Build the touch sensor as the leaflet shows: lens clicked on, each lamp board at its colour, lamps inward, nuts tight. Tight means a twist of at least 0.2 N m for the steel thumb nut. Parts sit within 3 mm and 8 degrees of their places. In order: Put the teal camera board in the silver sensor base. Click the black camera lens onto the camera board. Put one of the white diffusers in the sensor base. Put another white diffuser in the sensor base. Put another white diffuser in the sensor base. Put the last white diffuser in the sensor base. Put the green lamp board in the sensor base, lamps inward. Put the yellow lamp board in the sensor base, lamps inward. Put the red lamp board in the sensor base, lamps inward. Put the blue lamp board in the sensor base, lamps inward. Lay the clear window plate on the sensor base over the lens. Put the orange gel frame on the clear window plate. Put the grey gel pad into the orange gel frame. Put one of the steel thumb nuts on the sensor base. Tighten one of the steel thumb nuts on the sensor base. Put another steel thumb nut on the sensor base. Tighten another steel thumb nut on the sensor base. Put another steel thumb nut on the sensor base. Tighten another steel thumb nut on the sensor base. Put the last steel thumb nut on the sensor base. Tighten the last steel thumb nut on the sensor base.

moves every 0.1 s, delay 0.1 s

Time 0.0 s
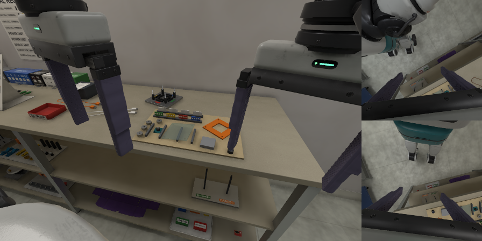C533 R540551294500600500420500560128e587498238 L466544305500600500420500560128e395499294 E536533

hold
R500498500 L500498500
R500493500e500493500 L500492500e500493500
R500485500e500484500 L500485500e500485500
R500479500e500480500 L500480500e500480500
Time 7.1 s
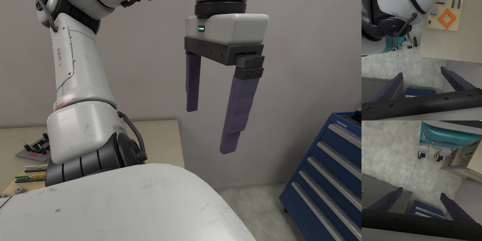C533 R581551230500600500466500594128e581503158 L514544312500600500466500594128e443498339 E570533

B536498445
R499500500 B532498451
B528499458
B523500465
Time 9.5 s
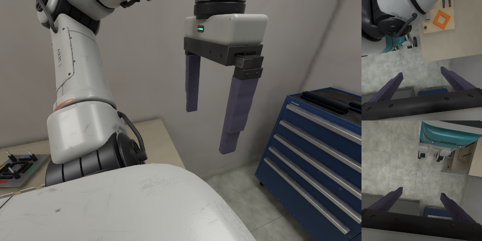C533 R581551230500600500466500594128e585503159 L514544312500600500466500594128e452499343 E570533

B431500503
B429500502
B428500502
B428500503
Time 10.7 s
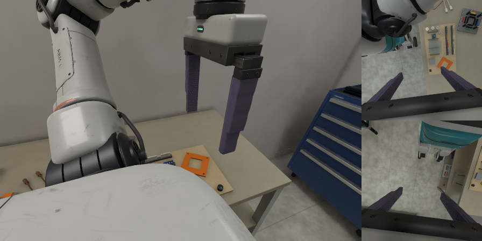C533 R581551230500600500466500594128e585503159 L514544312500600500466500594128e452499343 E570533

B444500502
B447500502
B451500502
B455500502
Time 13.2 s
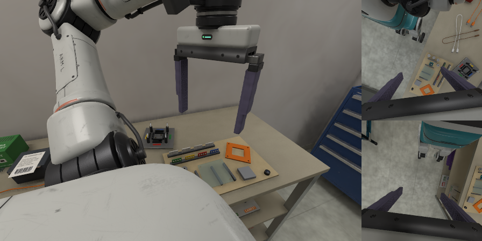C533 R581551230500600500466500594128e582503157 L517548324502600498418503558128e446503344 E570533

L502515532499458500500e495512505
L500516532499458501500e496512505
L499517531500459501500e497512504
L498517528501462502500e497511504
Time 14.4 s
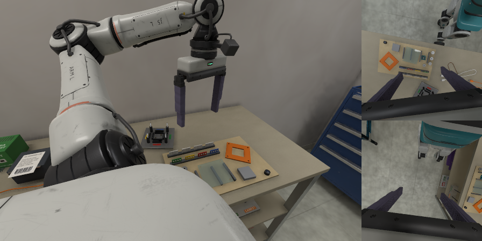C533 R581551230500600500466500594128e582503157 L516564351500600499420499440128e443515348 E570533

L499504499501498500460e497497497
L499509498500495500460e495494495
L500516498500490500460e494491493
L500524498500486500500e494494494
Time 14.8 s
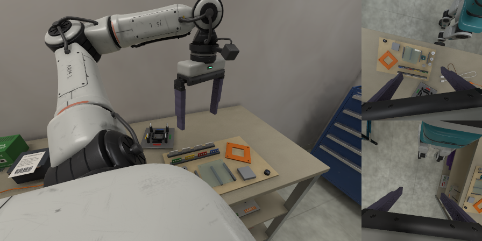C533 R581551230500600500466500594128e582503157 L515567351500600500424500435128e442513347 E570533

L500530498500483499460
L500531498500482499460
L499529497500482500460
L499528497500482500464
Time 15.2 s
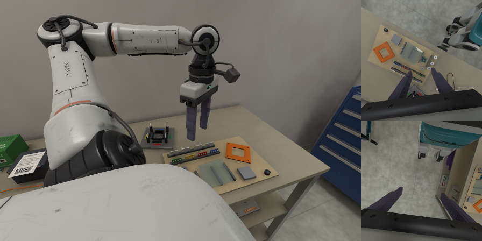C533 R581551230500600500466500594128e582503157 L515580350500600500443500418054e440512345 E570533

L499529498500482500500
L498529498500482500500
L498529497500482500500
L499529497500481499500
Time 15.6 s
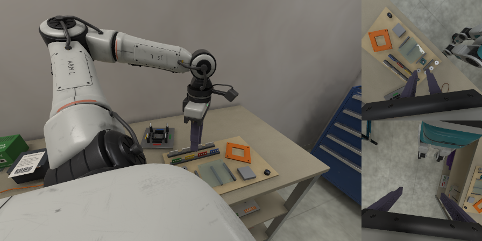C533 R581551230500600500466500594128e582503157 L514593349499600500469499405029e441512346 E570533

L500530497500482499500
L500531499501482500500
L501531499500482500500
L501530498500482500500
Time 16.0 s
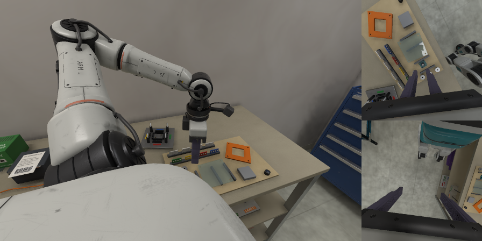C533 R581551230500600500466500594128e582503157 L514607348500600500497500400029e443513348 E570533

L500530498500481500500
L499530498500482500500
L499528499501483499500
L498525499501484499500
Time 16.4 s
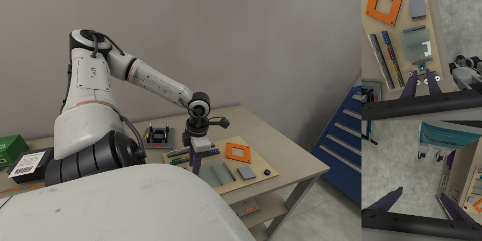C533 R581551230500600500466500594128e582503157 L514620347500600499525499403029e447518352 E570533

L498519499500490500500
L499512500500495500500
L500506500
hold
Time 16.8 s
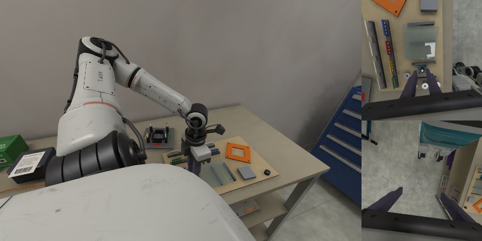C533 R581551230500600500466500594128e582503157 L513628347500600500538500408029e449522354 E570533

hold
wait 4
L501503499
L502507498500501500500
L502510499
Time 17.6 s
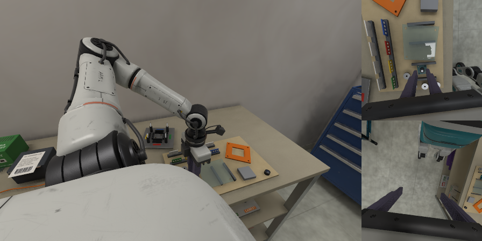C533 R581551230500600500466500594128e582503157 L514628346500600500538500407029e449523354 E570533

L501511500
L500510499
L500507500
L500504500
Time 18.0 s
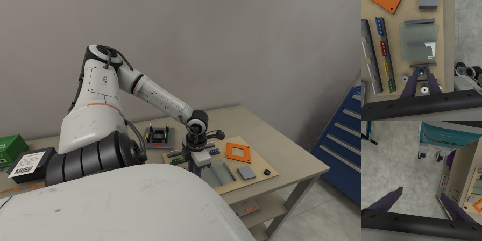C533 R581551230500600500466500594128e582503157 L514633346500600500537500407029e450526355 E570533

hold
hold
L500499500500500500471
L500500501
hold
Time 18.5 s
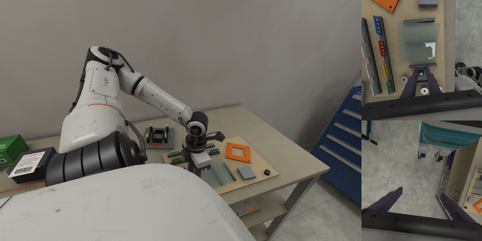C533 R581551230500600500466500594128e582503157 L514634346500600500537500407029e451527356 E570533

hold
hold
hold
L501493500
L501483501
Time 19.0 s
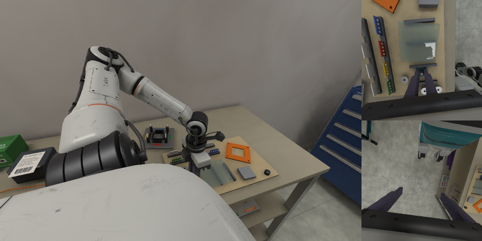C533 R581551230500600500466500594128e582503157 L514634346500600500537500407017e451527356 E570533

L501470501500502500500
L499459503500503500500
L492455512500504500500
L485459523500506500500
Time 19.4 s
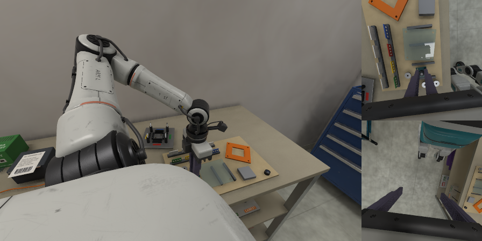C533 R581551230500600500466500594128e582503157 L514621347500600500535500406017e448518352 E570533

L479473535499507500500
L474487543499507501500
L471496547500507501500
L470498547501507501500
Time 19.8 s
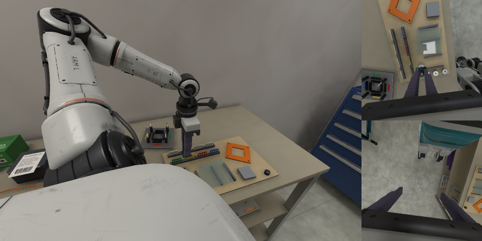C533 R581551230500600500466500594128e582503157 L505608361501600499526499403017e440508343 E570533

L469498546501507501500
L469498545501507500500
L471500545501507500500
L471502546501507501500
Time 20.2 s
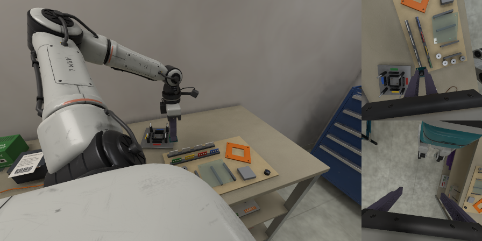C533 R581551230500600500466500594128e582503157 L492607382501600499515499401017e436509342 E570533

L471503546501507501500
L471502544501507501500
L472502542501506501500
L475502539501506500500
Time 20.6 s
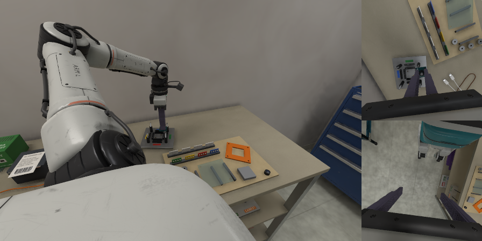C533 R581551230500600500466500594128e582503157 L479608402500600499505499400017e437515345 E570533

L482501529501504500500
L490499518501503501500
L496499509
hold
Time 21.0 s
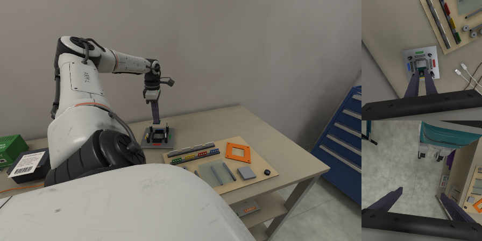C533 R581551230500600500466500594128e582503157 L471608415500600500498500400017e440521349 E570533

L500500500
hold
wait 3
L501504499500499500500
L502511499
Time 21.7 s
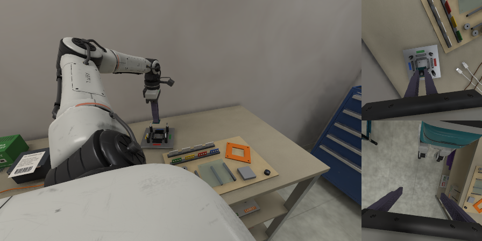C533 R581551230500600500466500594128e582503157 L470608416500600500498500400017e440522350 E570533

L503521498500499500500
L504530498500498500500
L503534499
L501532501
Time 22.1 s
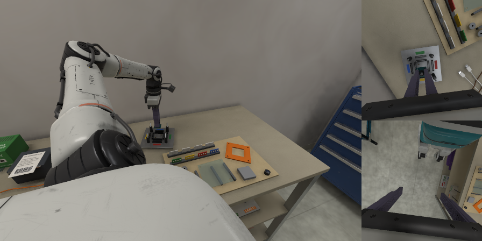C533 R581551230500600500466500594128e582503157 L472617415500600500500500400017e442524351 E570533

L500523501
L499513500
L499506500
hold
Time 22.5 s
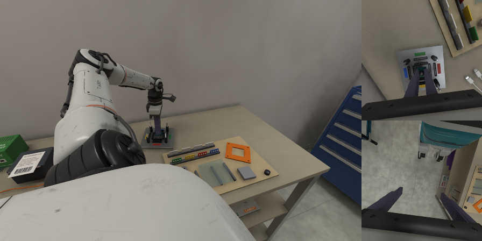C533 R581551230500600500466500594128e582503157 L472628415500600500500500400017e443529353 E570533

hold
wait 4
L500502499
L499504499500501500500
L499506499
